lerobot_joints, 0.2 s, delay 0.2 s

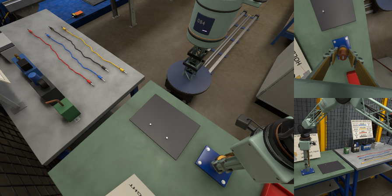R joints -30 59 71 0 51 -36, 871 478 88, -1 -1 -100, -91 40 0, 47. Torso joints 222. Camera 1090 322 588, -40 -34 -85, -66 75 0
{"j1.pos": -29.7, "j2.pos": 58.9, "j3.pos": 70.7, "j4.pos": -0.2, "j5.pos": 50.9, "j6.pos": -36.4, "grip.pos": 27, "t1.pos": 221.6}

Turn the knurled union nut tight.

{"j1.pos": -29.6, "j2.pos": 59.1, "j3.pos": 70.2, "j4.pos": 0.2, "j5.pos": 51.3, "j6.pos": 1.7, "grip.pos": 21, "t1.pos": 221.6}
